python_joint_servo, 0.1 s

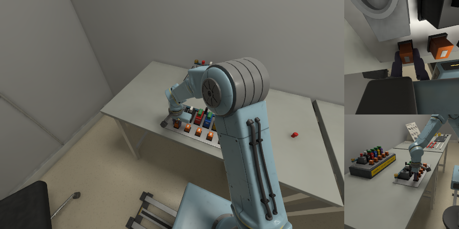R joints -45 37 2 102 -15 48 37, 412 375 35, 0 -1 -100, -1 -100 1, 21. Torso joints 452. Base. Head 24 50. Camera 10 216 615, 59 26 -77, 41 -91 0
arm.servo_j([-0.788, 0.641, 0.042, 1.783, -0.261, 0.843, 0.637])
arm.gripper.move(0.021)
torso.move(0.452)
base.move(0.000, 0.000, 0.000)
head.move(0.418, 0.872)

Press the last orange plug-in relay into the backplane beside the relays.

arm.servo_j([-0.788, 0.644, 0.042, 1.780, -0.262, 0.843, 0.637])
arm.gripper.move(0.000)
